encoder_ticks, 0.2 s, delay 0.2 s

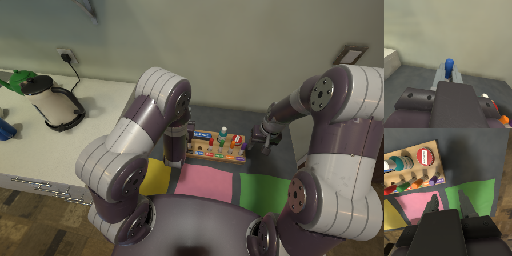R joints 1 19 18 114 1 26 -2, 403 -195 980, 3 1 -100, -2 -100 -1, 50. L joints -23 20 40 128 24 -90 3, 472 114 1067, 99 2 -13, 2 -100 0, 17. Torso joints 746. Base. Head 10 55. Camera 14 12 1612, 57 10 -82, 17 -99 0
2064,2261,2258,3349,2062,2349,2030,50,1787,2272,2507,3505,2323,1023,2084,17,746,0,0,2048,2157,2671

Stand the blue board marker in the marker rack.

2064,2262,2258,3348,2063,2349,2029,50,1545,2358,2558,3407,2589,944,2144,0,746,0,0,2048,2157,2671
